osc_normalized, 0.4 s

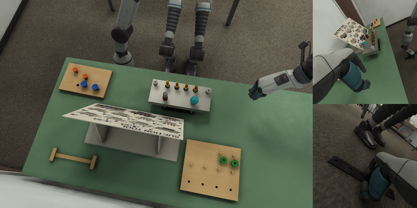R 222 -306 -1, -1 2 -100, -47 88 2, 13, tips 24 34 133, 26 81 135, 9 54 88. L 629 352 942, 0 0 -100, -43 90 0, 17, tips 21 -32 153, 23 -84 155, 8 -55 93. Base. Camera 1052 36 1772, -35 -10 -93, -19 98 -3

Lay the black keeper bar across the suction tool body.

[0.008, -0.010, 0.177, 0.000, 0.000, 0.000, 1.00, 0.007, 0.012, -0.001, 0.007, -0.017, -0.007, 0.000, 0.000, 0.000, 0.000, 0.000, 0.000, 0.000, 0.000, 0.000, 0.72, 0.000, 0.000, 0.000, 0.000, 0.000, 0.000, 0.000, 0.000, 0.000, 0.000, 0.000, 0.000]
